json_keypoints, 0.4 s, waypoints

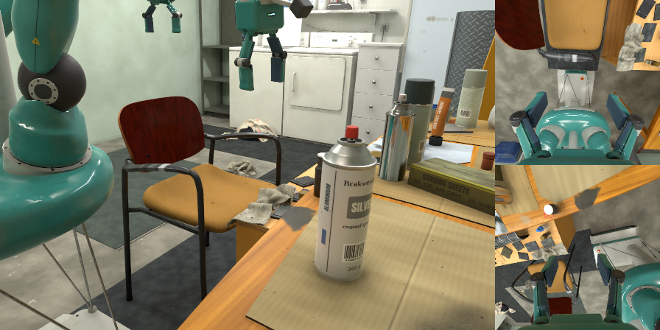R 268 -508 1003, 11 -1 -99, -97 22 -11, 67. L 527 -9 1077, 0 0 -100, 0 -100 0, 96. Camera -330 -864 1087, 79 51 -33, 55 -84 1
{"right": {"points": [255.0, -506.7, 1122.7, 309.9, -517.9, 1008.0, 225.5, -498.4, 998.8]}, "left": {"points": [527.3, -8.7, 1197.5, 527.5, -66.6, 1077.4, 527.4, 49.4, 1077.6]}}

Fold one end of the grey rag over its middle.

{"right": {"points": [318.8, -433.0, 1085.4, 376.5, -437.4, 973.4, 300.5, -428.5, 960.7]}, "left": {"points": [527.4, -8.6, 1197.5, 527.6, -66.6, 1077.5, 527.5, 49.4, 1077.5]}}
